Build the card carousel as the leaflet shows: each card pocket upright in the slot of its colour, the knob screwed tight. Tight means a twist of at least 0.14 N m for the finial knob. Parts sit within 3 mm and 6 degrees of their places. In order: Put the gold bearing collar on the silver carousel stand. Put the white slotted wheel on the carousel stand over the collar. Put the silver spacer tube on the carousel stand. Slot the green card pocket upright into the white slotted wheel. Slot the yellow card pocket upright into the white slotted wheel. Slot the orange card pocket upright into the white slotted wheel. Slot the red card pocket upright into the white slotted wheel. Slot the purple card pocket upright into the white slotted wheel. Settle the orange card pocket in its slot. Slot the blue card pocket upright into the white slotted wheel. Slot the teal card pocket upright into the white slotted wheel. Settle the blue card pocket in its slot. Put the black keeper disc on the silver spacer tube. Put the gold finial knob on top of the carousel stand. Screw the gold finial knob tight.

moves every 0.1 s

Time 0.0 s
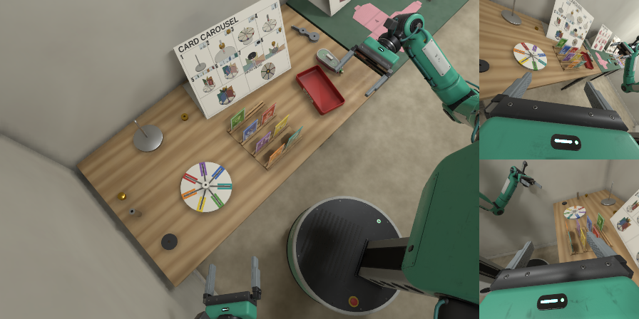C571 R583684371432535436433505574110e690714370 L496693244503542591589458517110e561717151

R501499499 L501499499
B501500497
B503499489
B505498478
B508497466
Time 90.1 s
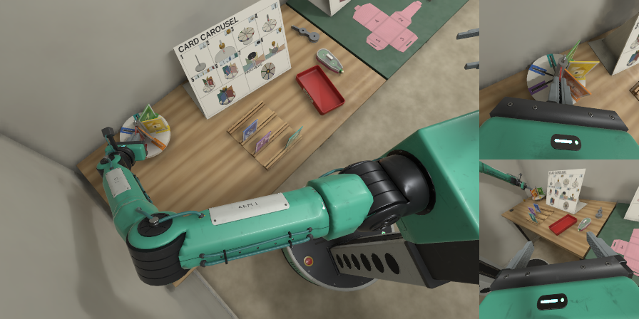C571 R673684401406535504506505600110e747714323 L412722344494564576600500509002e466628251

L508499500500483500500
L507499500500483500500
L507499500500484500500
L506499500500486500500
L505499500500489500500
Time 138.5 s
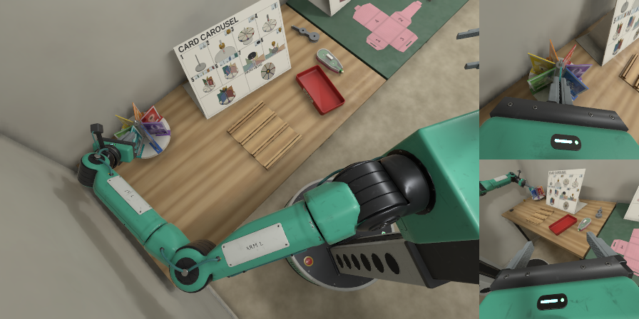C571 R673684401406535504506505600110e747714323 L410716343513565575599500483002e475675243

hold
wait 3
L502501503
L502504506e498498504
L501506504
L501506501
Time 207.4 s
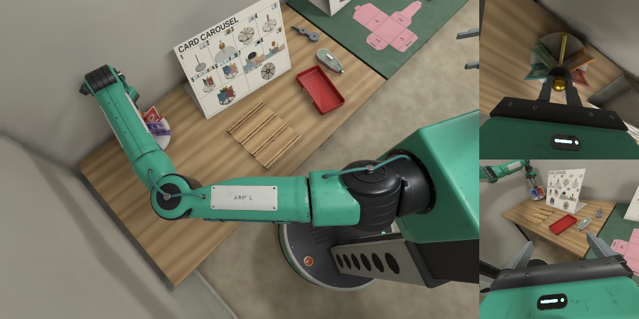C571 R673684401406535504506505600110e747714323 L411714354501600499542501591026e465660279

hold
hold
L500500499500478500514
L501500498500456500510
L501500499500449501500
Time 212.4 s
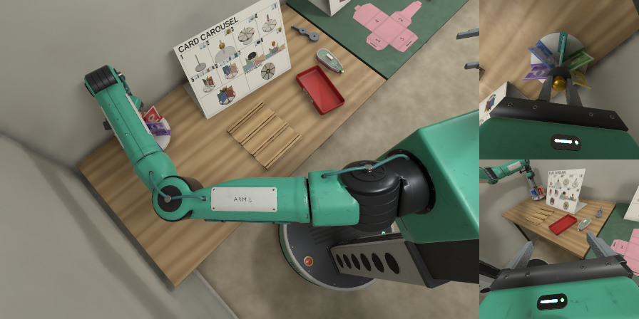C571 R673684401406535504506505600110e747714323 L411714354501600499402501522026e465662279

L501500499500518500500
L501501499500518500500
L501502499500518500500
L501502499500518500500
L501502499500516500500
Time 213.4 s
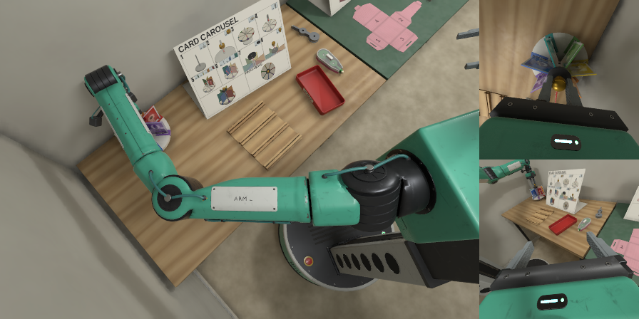C571 R673684401406535504506505600110e747714323 L411714354501600499421501561026e465662279

L501502499500508500500
L501502499500510501500
L501502499500510501500
L501502499500506500500
hold
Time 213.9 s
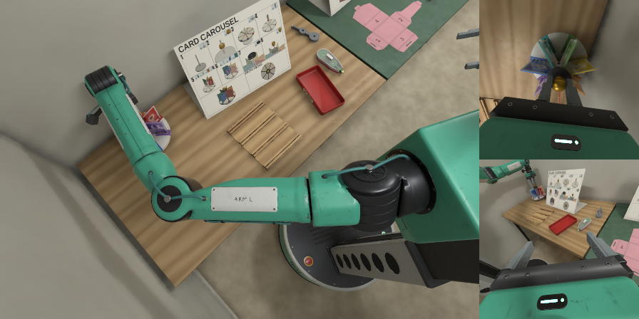C571 R673684401406535504506505600110e747714323 L411714354500600500431500572026e465661278

hold
L501502499499502500500
L501503499500505500500
L501503499500508500500
hold
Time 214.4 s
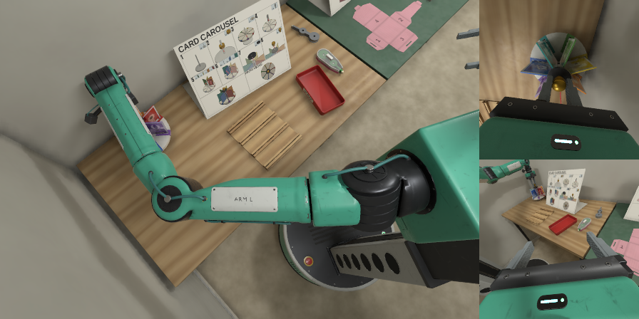C571 R673684401406535504506505600110e747714323 L411714354500600500435500576026e465661279

L501502499499503500500
hold
hold
L501502499500501500500
L501503499500505500500
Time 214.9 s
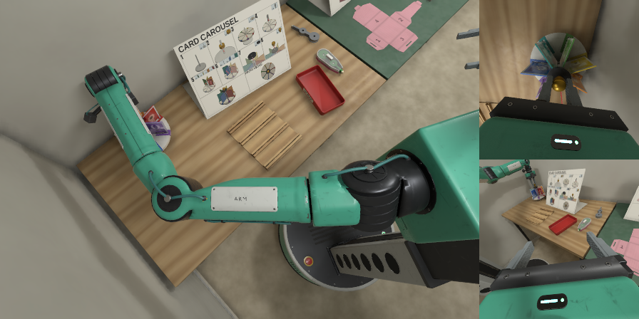C571 R673684401406535504506505600110e747714323 L411714354500600499438501578026e465661279

L501503499500508500500
L501503499500506500500
hold
hold
L501500499
L501500500500501500515
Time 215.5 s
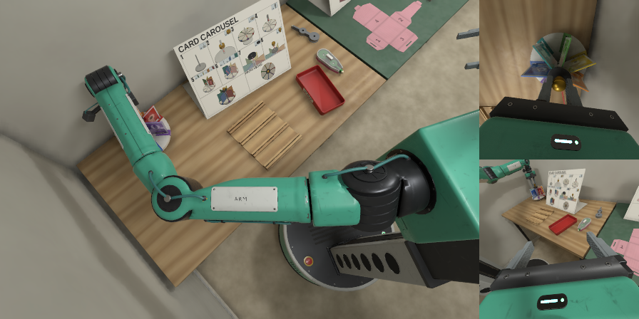C571 R673684401406535504506505600110e747714323 L411714354500600499443501582026e465661279

hold
hold
L501498499
L502494499
L503480498
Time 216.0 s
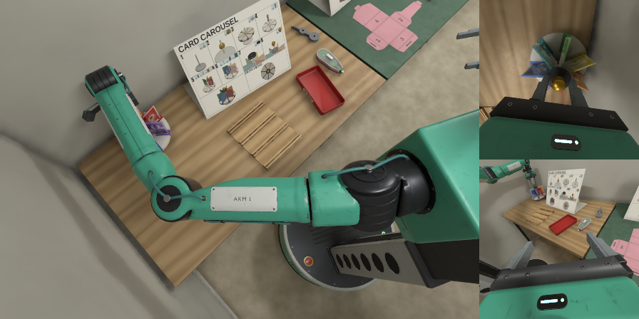C571 R673684401406535504506505600110e747714323 L411714354500600499444501583041e465661278

L507469496501500502500
L520474488504500507503
L535485479506500511500
L542490476507500513496
L544492477507500513500
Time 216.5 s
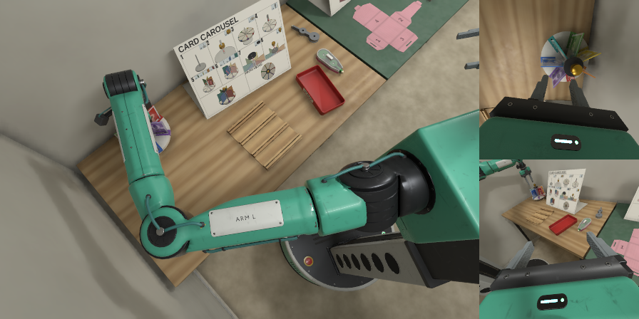C571 R673684401406535504506505600110e747714323 L424703346484599507445486582042e465647256

L544493478507500512500
L544493478508500512500
L543493477507500512500
L540492478507500511500e515465476
L531494483505500508500e512476482
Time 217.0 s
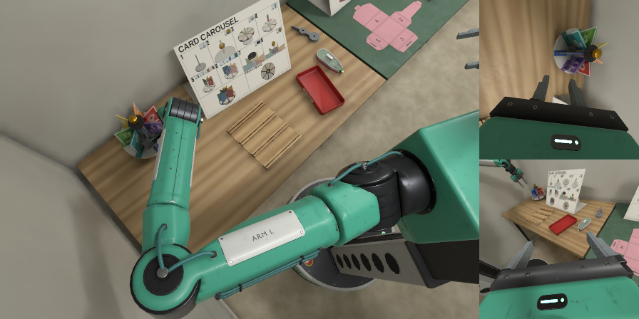C571 R673684401406535504506505600110e747714323 L447699335461590519452462579040e473621236

L520496489503500505500
L510499494
L503499498501501500500
hold
L500499499500500500500
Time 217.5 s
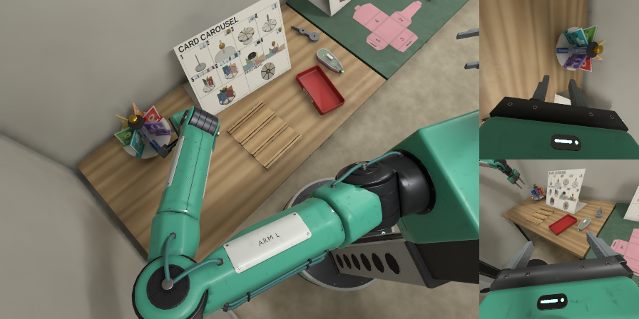C571 R673684402406535504506505600110e747714323 L452699332457587523454457578040e475617233

hold
hold
hold
hold
hold
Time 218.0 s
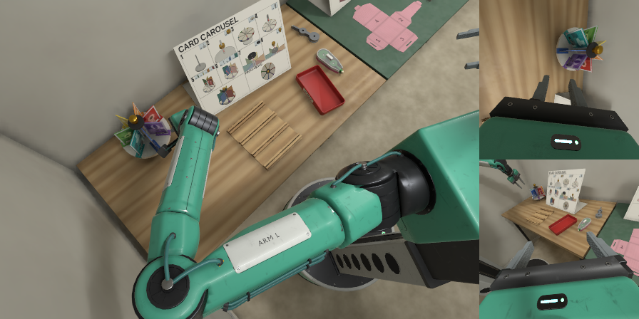C571 R673684401406535504506505600110e747714323 L452699332457587522454457578040e475617233

hold
hold
hold
hold
hold
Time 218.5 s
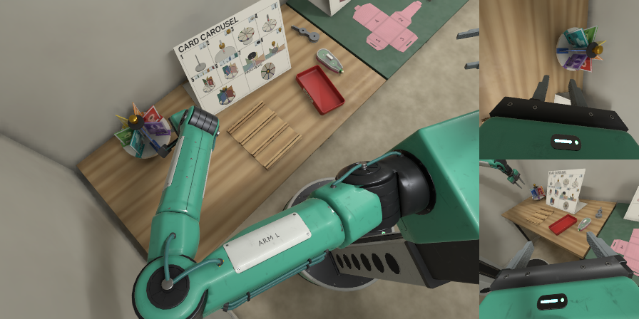C571 R673684401406535504506505600110e747714323 L452699332457587522454457578040e475617233

done
